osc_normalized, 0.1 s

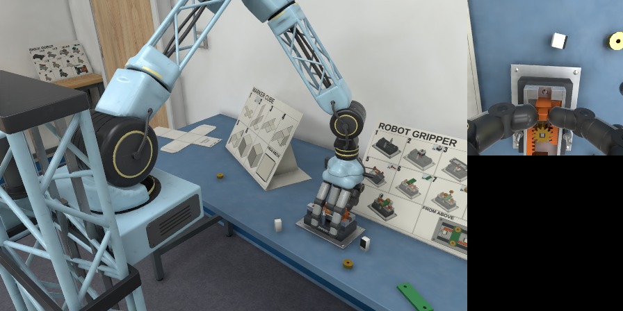R 567 -272 84, 0 -3 -100, -99 13 -1, 10, tips 0 -20 158, 30 95 176, 0 14 160, -30 94 176. Base. Camera -289 -628 717, 67 60 -44, 64 -77 -6

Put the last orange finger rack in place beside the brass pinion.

[0.001, -0.009, 0.013, 0.000, 0.000, 0.000, 0.83, 0.000, -0.007, 0.000, 0.000, 0.000, 0.000, 0.000, 0.000, 0.000, 0.000, 0.000, 0.000, 0.000, 0.000, 0.000]
